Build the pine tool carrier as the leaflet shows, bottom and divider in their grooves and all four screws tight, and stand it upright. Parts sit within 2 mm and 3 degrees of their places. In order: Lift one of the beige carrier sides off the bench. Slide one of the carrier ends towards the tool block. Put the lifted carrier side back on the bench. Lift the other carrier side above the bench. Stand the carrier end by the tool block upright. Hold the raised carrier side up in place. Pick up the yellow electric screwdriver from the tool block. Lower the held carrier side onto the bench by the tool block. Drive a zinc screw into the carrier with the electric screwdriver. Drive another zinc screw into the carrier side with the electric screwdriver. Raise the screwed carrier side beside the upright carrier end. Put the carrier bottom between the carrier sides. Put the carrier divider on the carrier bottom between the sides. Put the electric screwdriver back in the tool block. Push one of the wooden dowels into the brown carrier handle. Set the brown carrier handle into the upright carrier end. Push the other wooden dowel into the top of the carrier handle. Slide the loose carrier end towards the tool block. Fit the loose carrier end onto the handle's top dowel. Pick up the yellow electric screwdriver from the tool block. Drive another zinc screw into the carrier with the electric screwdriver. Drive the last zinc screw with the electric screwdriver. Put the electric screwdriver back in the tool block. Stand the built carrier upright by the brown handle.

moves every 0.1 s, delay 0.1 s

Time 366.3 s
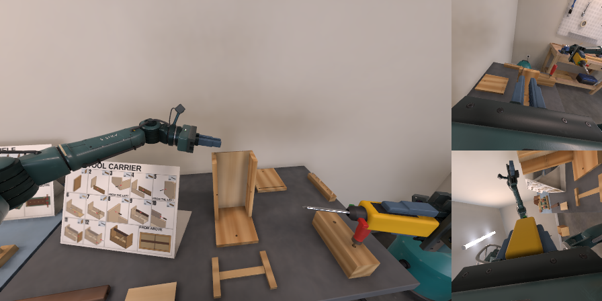C529 R576569306401500514500600500042e637552224 L499559373596524512513497401011e400548305 E509529

L500493499
L500497499
hold
hold
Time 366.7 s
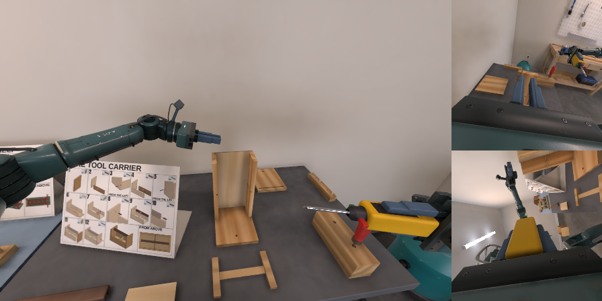C529 R576569306401500514500600500042e637552224 L499557372596524512513497401011e400547305 E509529

hold
B499499500
B497496502
B494491504
L501499499 B490487506
B487482507
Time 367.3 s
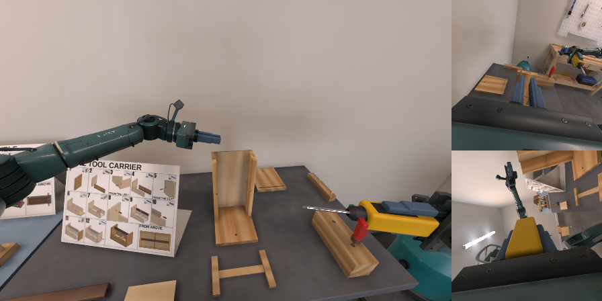C529 R576569306401500514500600500042e638552223 L499557372596524512513497401011e401547304 E509529

B484478509
B481474511
B479471513
B477469514
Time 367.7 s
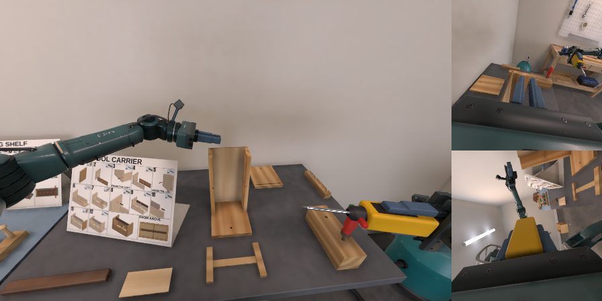C529 R576569306401500514500600500042e638552223 L499557372596524512513497401011e401547303 E509529

B476466515
B474464516
B473463516
B473462516
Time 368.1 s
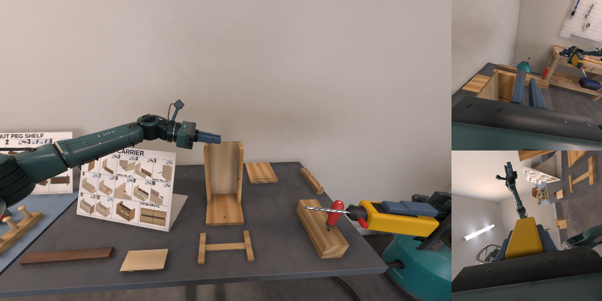C529 R576569306401500514500600500042e638552223 L499557372596524512513497401011e401547303 E509529

B472461517
B472461517
B473462516
B474464515
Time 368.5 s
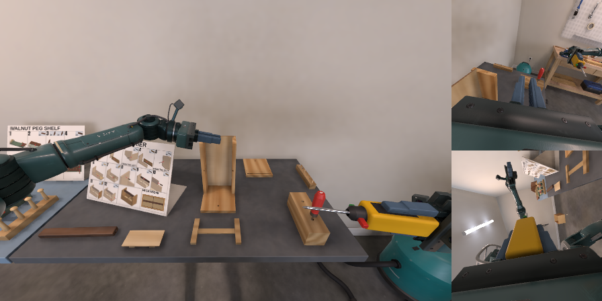C529 R576569306401500514500600500042e638552223 L499557372596524512513497401011e401547303 E509529

B476466515
B477468514
B479471513
B481475511
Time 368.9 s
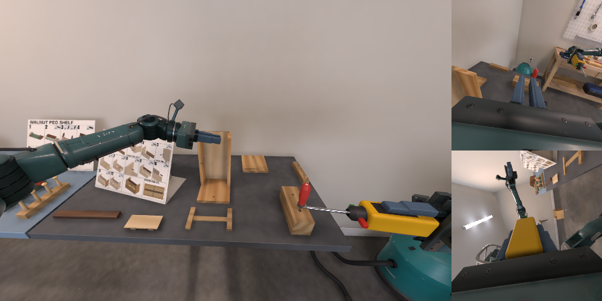C529 R576569306401500514500600500042e638552223 L499557372596524512513497401011e401547303 E509529

B484479510
B487482508
B490486506
B493491504
